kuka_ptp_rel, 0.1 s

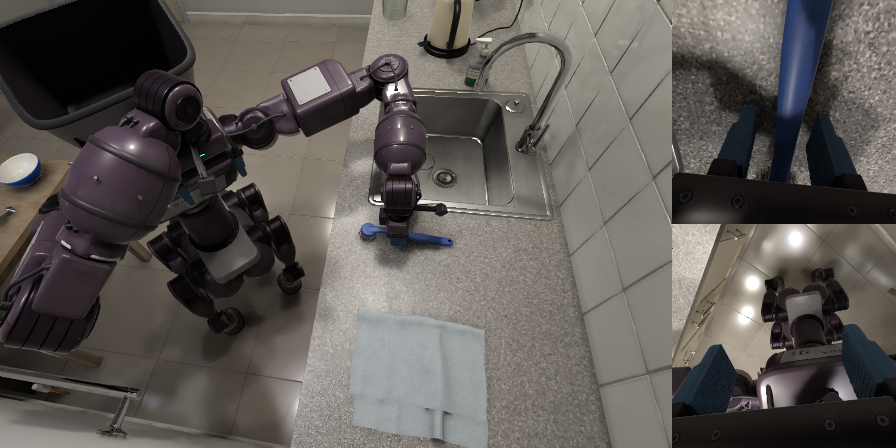R joints 140 36 -47 103 -57 115 -68, 456 52 1264, 0 0 -100, 0 -100 0, 94. L joints 81 99 -53 118 91 -81 86, 616 393 935, 7 6 -100, 68 -73 0, 46. Torso joints 114. Camera 937 12 1749, -46 28 -84, 59 81 -6

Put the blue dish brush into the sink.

L: PTP_REL {A1 -0.12, A2 -0.04, A3 -0.04, A4 0.02, A5 -0.12, A6 0.11, A7 0.04}
